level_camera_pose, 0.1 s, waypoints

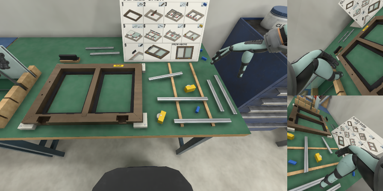R 304 288 321, -15 98 -14, -69 0 72, 81, tips 13 -10 103, 18 89 104, 3 90 105. L -408 231 247, 1 100 1, 2 1 -100, 20, tips 13 -23 105, 18 -56 105, 4 -55 106. Base. Camera 432, 1 82 57, 100 -1 0
R576572330485598486431500572081t500500500i500500500m500500500 L398558312501600501502501400020t500500500i500500500m500500500 B500500500

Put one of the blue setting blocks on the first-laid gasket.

R576573332484598486431499572081 L398558313501600500502500400020i500499500m500499500 B548490501
